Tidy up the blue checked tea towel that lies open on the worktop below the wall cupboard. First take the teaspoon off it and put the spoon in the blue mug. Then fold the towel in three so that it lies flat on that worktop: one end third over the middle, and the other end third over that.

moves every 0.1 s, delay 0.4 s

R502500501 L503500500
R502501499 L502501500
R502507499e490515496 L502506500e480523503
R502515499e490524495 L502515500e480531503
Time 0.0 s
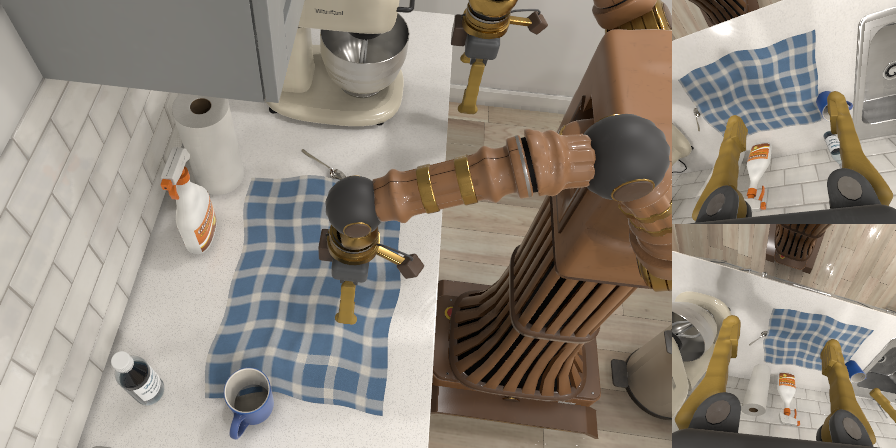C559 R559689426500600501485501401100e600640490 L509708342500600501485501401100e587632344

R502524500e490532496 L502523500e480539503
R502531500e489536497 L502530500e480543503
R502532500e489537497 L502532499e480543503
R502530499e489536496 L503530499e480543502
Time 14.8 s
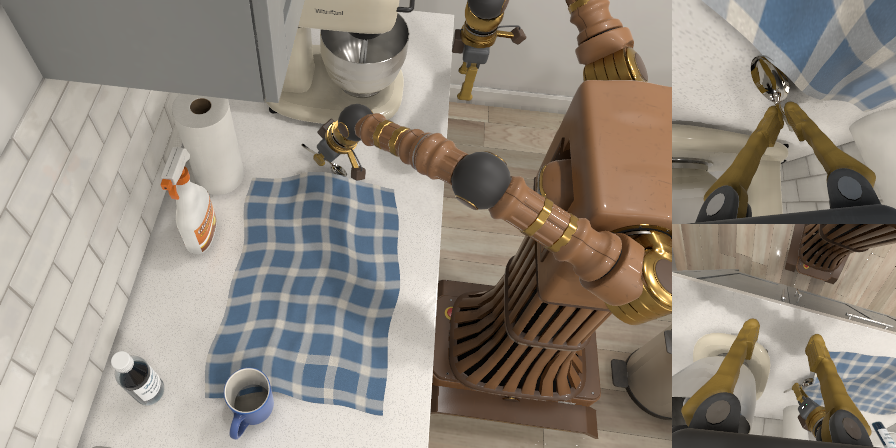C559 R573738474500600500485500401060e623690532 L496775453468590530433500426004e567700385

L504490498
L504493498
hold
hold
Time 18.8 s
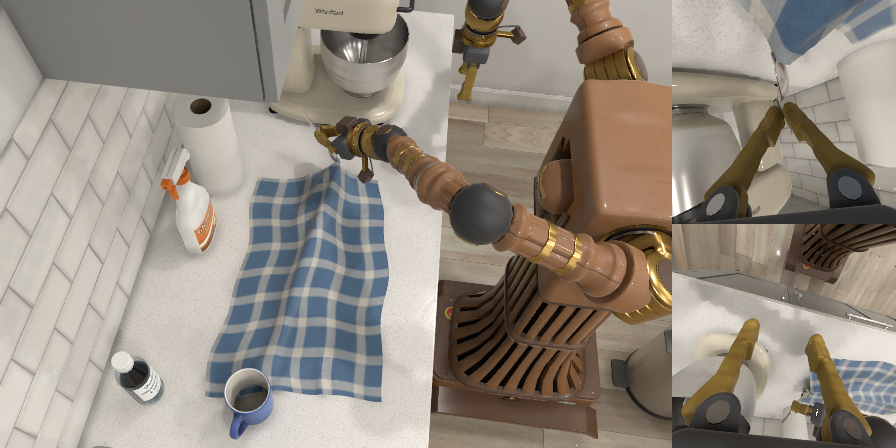C559 R573738474500600500485500401060e623690532 L496758457438554557432500426001e563693364

hold
hold
hold
hold
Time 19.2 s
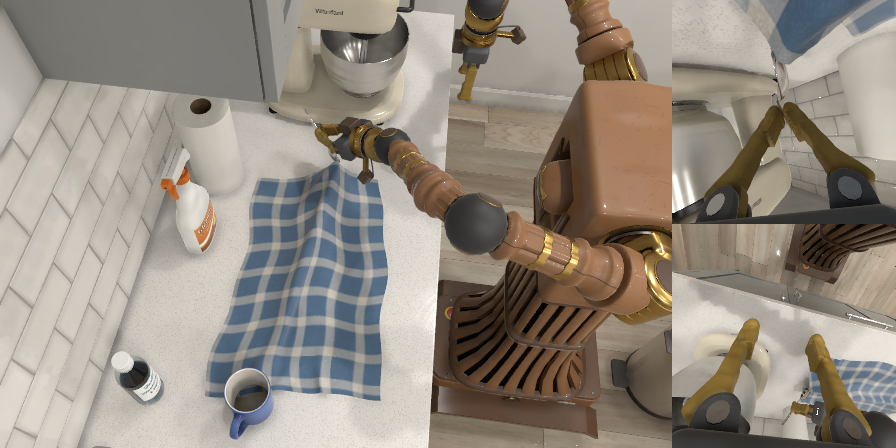C559 R573738474500600500485500401060e623690532 L495757457436550558432500426001e561695361

hold
L503501499
hold
hold
R499501496500499502500 L504501499500501500500
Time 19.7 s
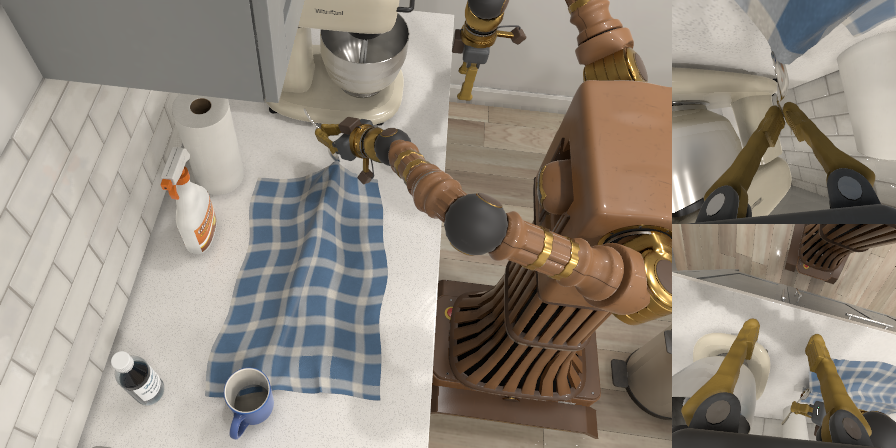C559 R573738474500600500485500401060e623690532 L496757457436550558432500426001e561695361

R495502493500498503503
R490505487500496506503 L504501499500503499500
R485507483500494508495 L504501499499503499500
R479510478499492510500 L504501499499505499500
R475512475499491512493 L505501500499505499500
R471514472499490513500 L506502500499506499500
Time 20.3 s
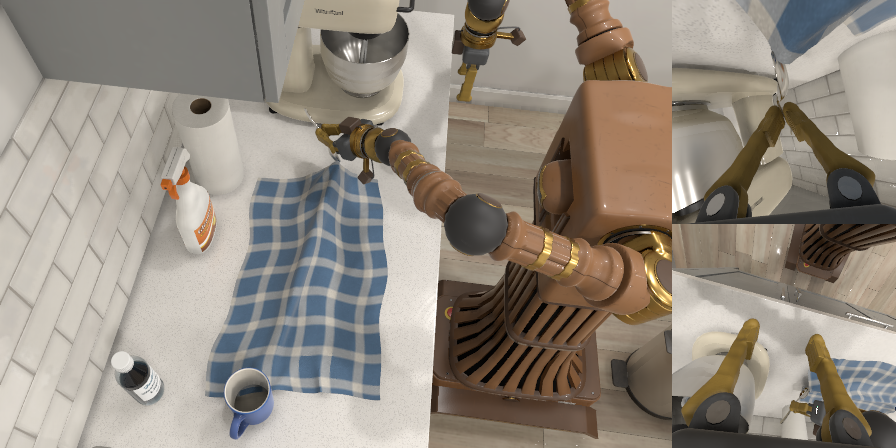C559 R572739474498600500486500401063e623690532 L496757457436550559432499427001e561696361

R470515470499489514500 L506502500498506498500
R470516470499489515500 L506503500498507498500
R470516471499489515500 L506503500498507498500
R470517472499489515500 L506504500498507499500
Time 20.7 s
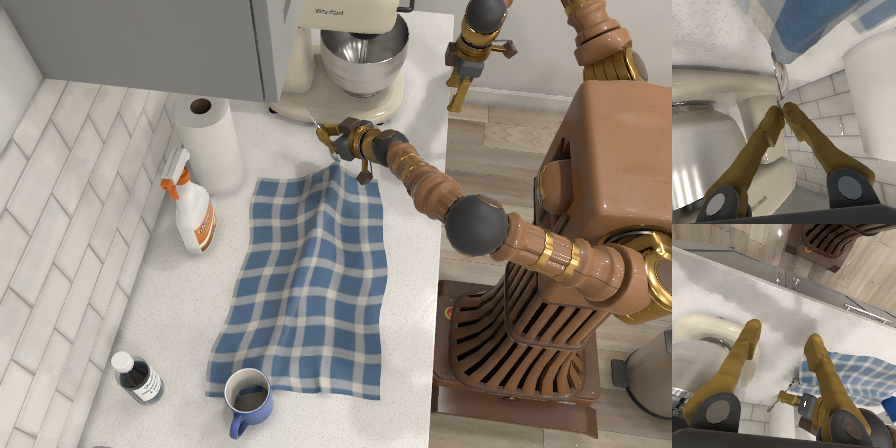C559 R566742467489599500494499400056e618689529 L496757457440551562428500430001e561695361

R470517472499489515496 L506503500499506499500
R471519473499489515500 L507503500499506499500
R472521474499489515496 L507503499499506498500
R472523476498490513500 L507503499498506499500
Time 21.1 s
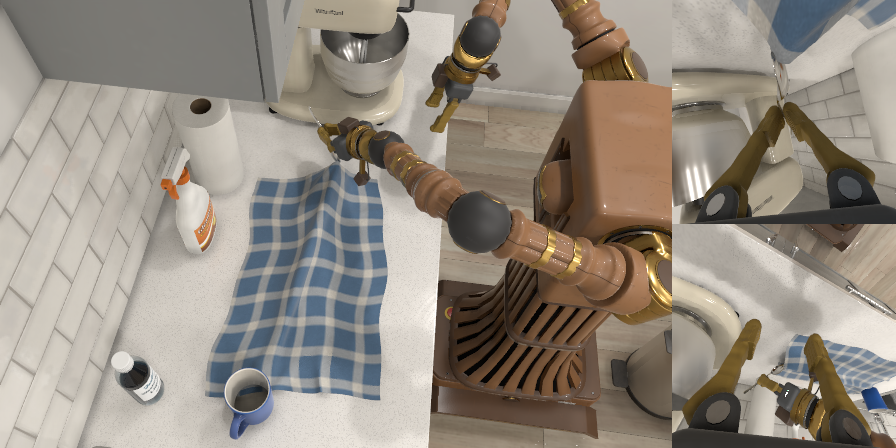C559 R555747458473596497506499400056e611688524 L497757458446553565423500436001e562693361

R473524477498491510500 L506503499498506499500
R473526478498492508500 L506503500499507499500
R473527479498493507500 L506503500499507498500
R473529480498494507503 L506502499499506499500
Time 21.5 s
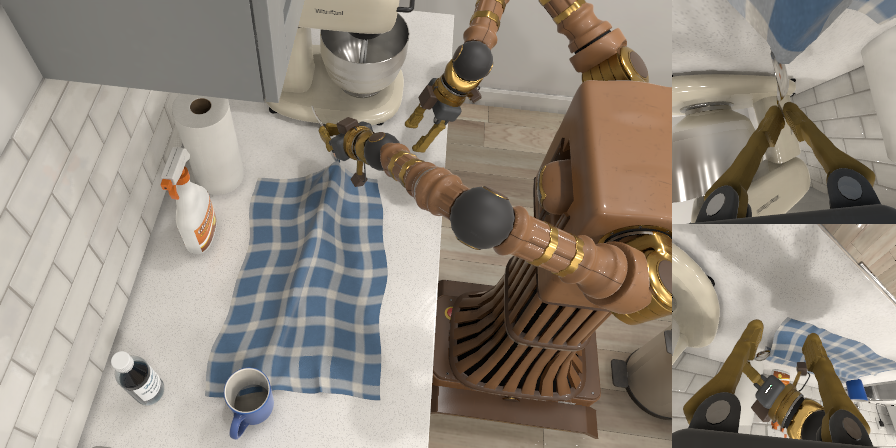C559 R545754449459591492519500402052e603690519 L498758458451554569418500442001e563692362

R475529482498494507497 L505501499499506499500
R478527485498495506500 L506503499499505499500
R481523487498495505500 L505503499499505499500
R485518490498496504500
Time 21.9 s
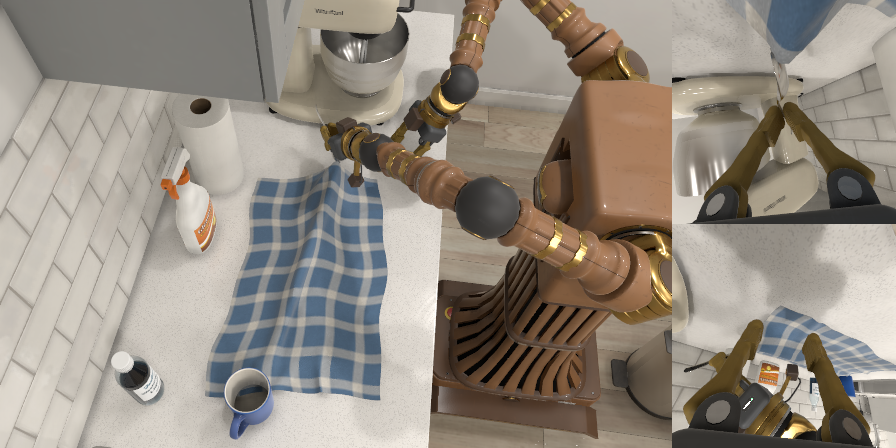C559 R535762442451586486528500404052e596695515 L499758459458556571414500449001e565689365

R489513493499497504500 L504501499499503500500
hold
hold
R501501499
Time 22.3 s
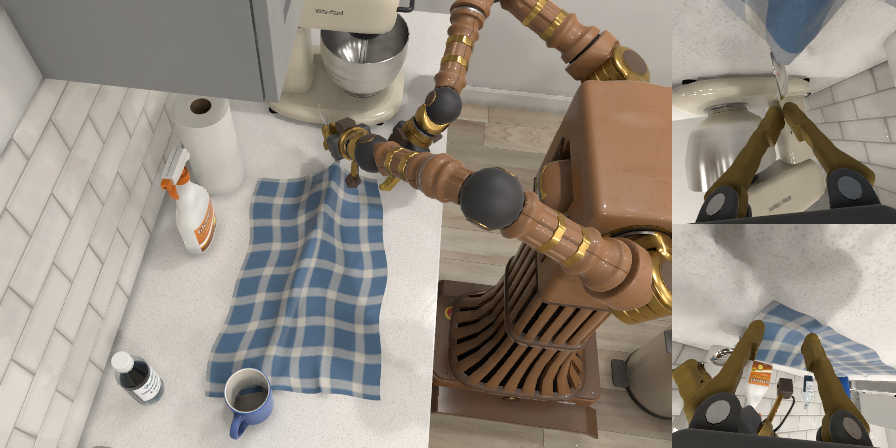C559 R526771436447583481534500406049e590701511 L500758459463557573411500455001e567688368

hold
hold
hold
R500501499
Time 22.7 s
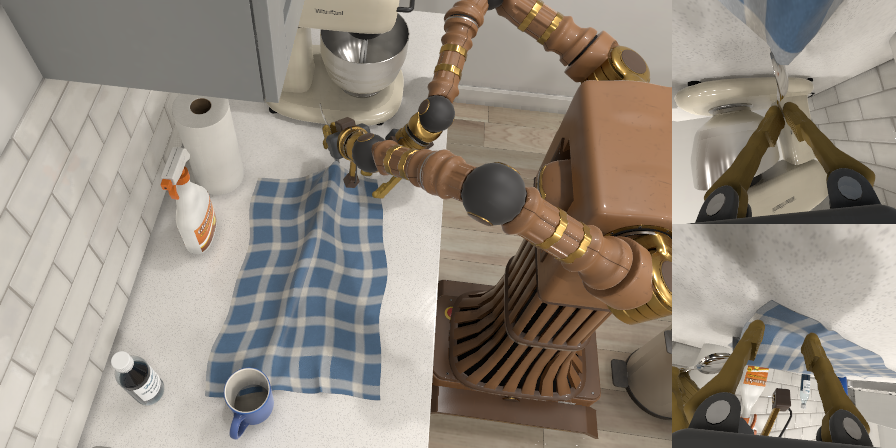C559 R523775435445581479536501407049e588703509 L501758460465558574409500457001e568687369

R498503498
R497506497
R496508497
R496509497
R495509498
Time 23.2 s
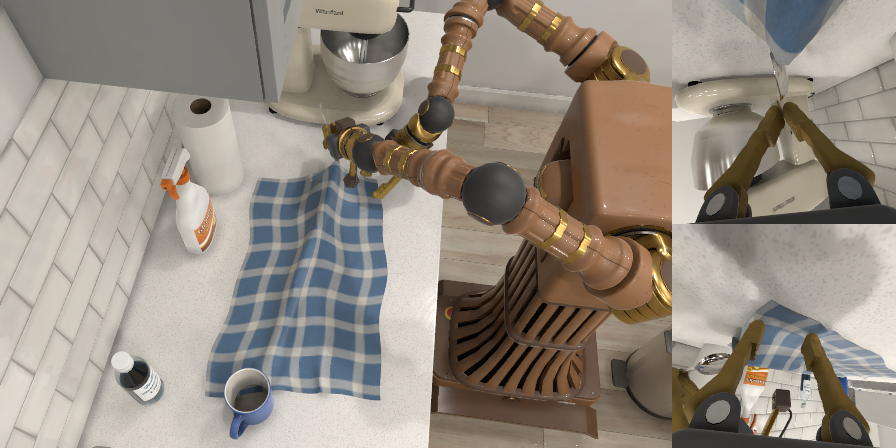C559 R523775435445581479536501407049e588704509 L501759460465558574409500458001e568687370

R496508498
R497506497
R498504498
Re494511496
